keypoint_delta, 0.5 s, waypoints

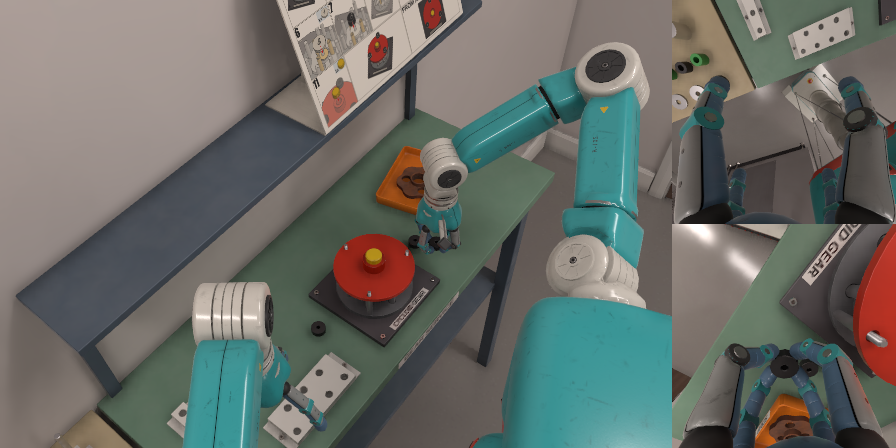R 140 1038 813, 1 100 0, -70 1 71, 21, tips 0 -16 123, 17 0 123, 0 18 123, -18 0 123. L -131 777 358, 0 100 0, 27 0 96, 126, tips 0 73 123, 73 0 123, 0 -73 123, -73 0 123. Camera 1100, -4 77 64, 100 5 0

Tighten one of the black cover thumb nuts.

R447447465498500530503500473t500516492i478500488m500477488r523500487 L499500501501500499500500500
